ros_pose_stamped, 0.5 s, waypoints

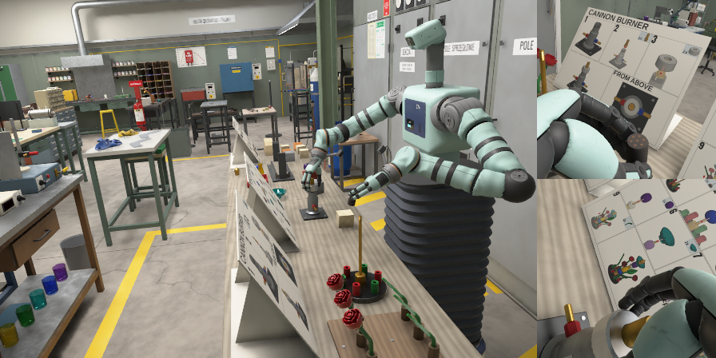R 486 5 124, 0 -1 -100, 79 62 -1, 55, tips 13 6 105, 20 73 105, 5 74 106. L 411 329 200, 69 -43 -58, -52 -85 0, 12, tips 12 -26 104, 19 -50 105, 4 -50 105. Base. Camera 716 1447 629, -3 -95 -30, -100 6 -8
right_pose: {position: {x: 0.4862, y: 0.0048, z: 0.1242}, orientation: {x: 0.438, y: 0.899, z: -0.004, w: 0.001}}
right_gripper: {position: 0.0549}
right_thumb: {thumb_x: 0.0127, thumb_y: 0.0060, thumb_z: 0.1046}
right_index: {index_x: 0.0198, index_y: 0.0729, index_z: 0.1053}
right_middle: {middle_x: 0.0053, middle_y: 0.0740, middle_z: 0.1056}
left_pose: {position: {x: 0.4106, y: 0.3291, z: 0.2000}, orientation: {x: 0.856, y: -0.242, z: 0.440, w: 0.124}}
left_gripper: {position: 0.0116}
left_thumb: {thumb_x: 0.0119, thumb_y: -0.0255, thumb_z: 0.1044}
left_index: {index_x: 0.0193, index_y: -0.0497, index_z: 0.1047}
left_middle: {middle_x: 0.0045, middle_y: -0.0497, middle_z: 0.1051}
base: {forward: 0.0000, left: 0.0000, turn_left: 0.000}

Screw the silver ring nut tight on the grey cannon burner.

right_pose: {position: {x: 0.4872, y: 0.0023, z: 0.1249}, orientation: {x: -0.094, y: 0.996, z: -0.002, w: -0.001}}
right_gripper: {position: 0.0479}
right_thumb: {thumb_x: 0.0126, thumb_y: 0.0098, thumb_z: 0.1046}
right_index: {index_x: 0.0198, index_y: 0.0686, index_z: 0.1054}
right_middle: {middle_x: 0.0054, middle_y: 0.0686, middle_z: 0.1056}
left_pose: {position: {x: 0.4107, y: 0.3295, z: 0.2001}, orientation: {x: 0.856, y: -0.242, z: 0.439, w: 0.124}}
left_gripper: {position: 0.0000}
left_thumb: {thumb_x: 0.0123, thumb_y: -0.0404, thumb_z: 0.0997}
left_index: {index_x: 0.0184, index_y: -0.0432, index_z: 0.1023}
left_middle: {middle_x: 0.0044, middle_y: -0.0416, middle_z: 0.1014}
base: {forward: 0.0001, left: -0.0001, turn_left: 0.000}
